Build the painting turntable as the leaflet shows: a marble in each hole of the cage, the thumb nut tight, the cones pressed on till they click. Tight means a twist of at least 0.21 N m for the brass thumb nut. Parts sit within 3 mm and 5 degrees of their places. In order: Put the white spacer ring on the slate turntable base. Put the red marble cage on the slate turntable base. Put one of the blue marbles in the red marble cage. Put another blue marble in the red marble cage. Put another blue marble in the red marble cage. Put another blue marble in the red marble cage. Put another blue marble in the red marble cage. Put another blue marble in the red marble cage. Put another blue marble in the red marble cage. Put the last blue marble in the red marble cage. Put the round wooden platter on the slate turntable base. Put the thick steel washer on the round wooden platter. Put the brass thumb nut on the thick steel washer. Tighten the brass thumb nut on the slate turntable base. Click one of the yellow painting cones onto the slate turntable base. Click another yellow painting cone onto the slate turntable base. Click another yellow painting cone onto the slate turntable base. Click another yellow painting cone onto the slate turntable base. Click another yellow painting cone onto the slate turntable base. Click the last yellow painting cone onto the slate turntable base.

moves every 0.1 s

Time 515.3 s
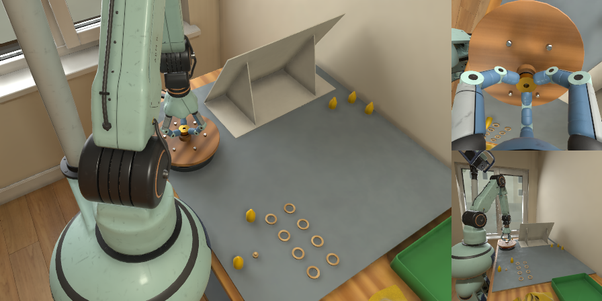C549 R465688431500600500586500552024t500479632i517510632m482510632e465544400

R500500499500555500500
R500500499500555500500
R500500500501555500500
R500499500501555500500
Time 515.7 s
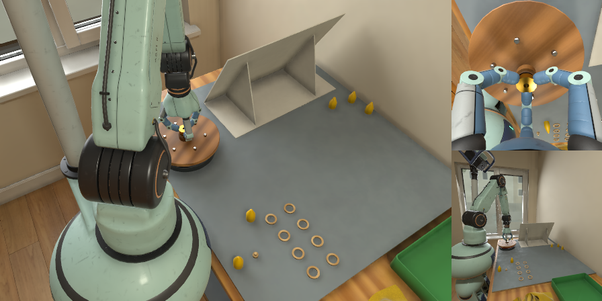C549 R465689431500600500596500472024t500479632i517510632m482510632e465544400

R499499500500554500500
R499499500500554500500
R499499500500554500500
R499499500500542500500
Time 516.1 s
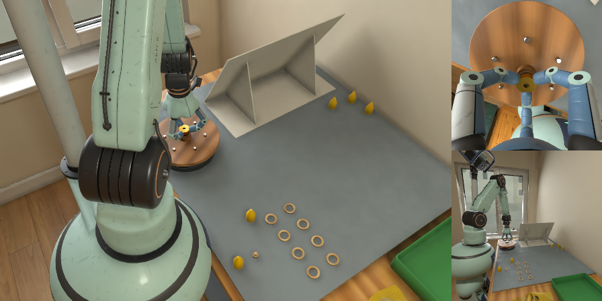C549 R465689431499600500545501411024t500479632i517510632m482510632e465544400

R500499501500520499500
R500499501500505499500
hold
R499499501500500500500
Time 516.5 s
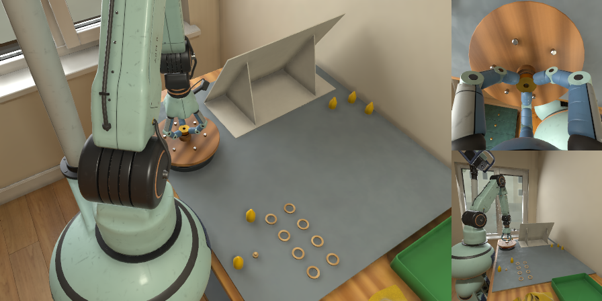C549 R465689431500600500528500404024t500479632i517510632m482510632e465544400

hold
hold
R499499501500498500500t500507496i489494493m511494493
Rt500500499i499500500m501500500
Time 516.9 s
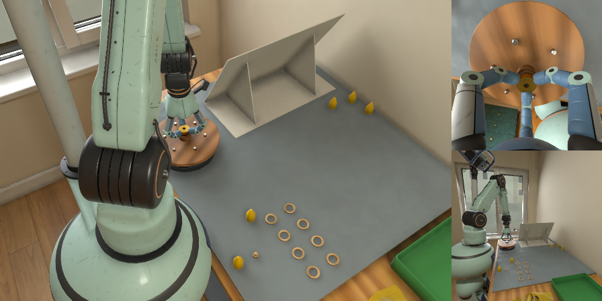C549 R465689431499600500529500404024t500479632i517510632m482510632e465544400

R499499501500498500500t500498500i502501500m498501500
Rt500496500i503501500m497502500
R500500500t500492501i507503499m494503499
R500500500500496499500t500494500i507503499m494503500
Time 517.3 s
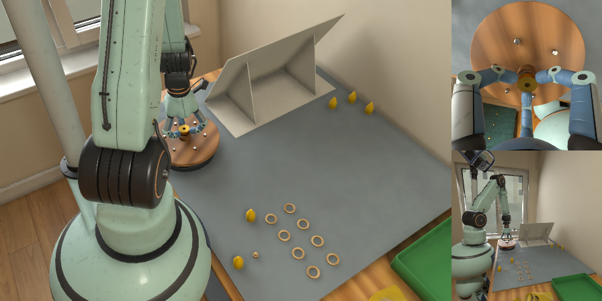C549 R465688431499600500530501405033t500475632i521512633m479512632e465544400

R500500500500477499500i505503500m496502501
R500500499500457500500t500499500i501501500
R500500499500448500500
R500500500500446500500t500500501
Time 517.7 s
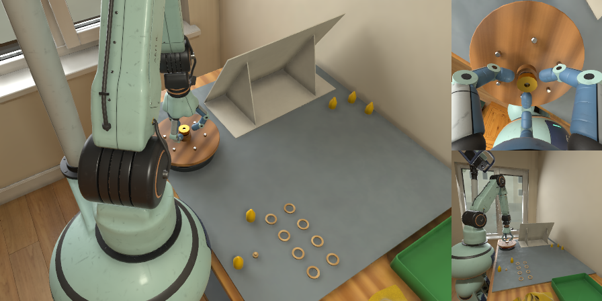C549 R465688431500600500567500426042t500471632i525515632m475514633e465544400

R500500500500445500500
R500500500500446500500
R500500500500446500500
R500500500500446500500
